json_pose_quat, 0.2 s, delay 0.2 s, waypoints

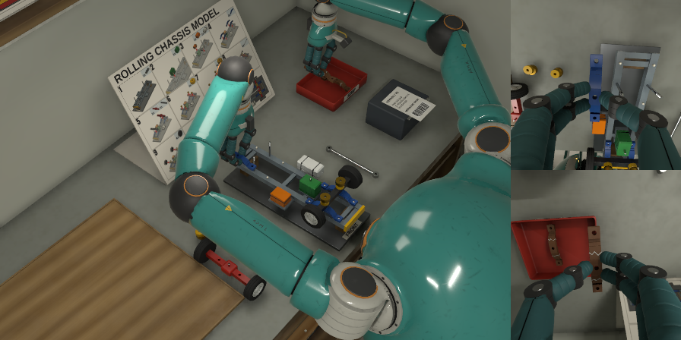R 606 -346 125, 0 0 -100, -5 100 1, 8, tips 0 -12 145, 12 13 146, -12 13 146. L 536 31 143, 0 0 -100, 9 -100 0, 8, tips 0 12 145, 12 -14 146, -12 -13 146. Base. Camera -257 808 1315, 46 -49 -74, -73 -68 -1
{"right": {"position": [0.606, -0.346, 0.125], "rotation": [0.002, 0.024, -1.000, -0.002], "gripper": 0.008, "thumb": [0.000, -0.012, 0.145], "index": [0.012, 0.013, 0.146], "middle": [-0.012, 0.013, 0.146]}, "left": {"position": [0.536, 0.031, 0.143], "rotation": [0.002, -0.999, -0.043, 0.001], "gripper": 0.008, "thumb": [0.000, 0.012, 0.145], "index": [0.012, -0.014, 0.146], "middle": [-0.012, -0.013, 0.146]}, "base": [0.000, 0.000, 0.000]}

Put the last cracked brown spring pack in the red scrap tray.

{"right": {"position": [0.611, -0.381, 0.075], "rotation": [-0.001, 0.041, -0.999, -0.002], "gripper": 0.000, "thumb": [0.000, 0.009, 0.134], "index": [0.012, -0.004, 0.139], "middle": [-0.012, -0.004, 0.139]}, "left": {"position": [0.533, -0.040, 0.143], "rotation": [-0.001, -0.999, -0.034, -0.001], "gripper": 0.000, "thumb": [0.000, -0.008, 0.134], "index": [0.012, 0.004, 0.138], "middle": [-0.012, 0.004, 0.139]}}
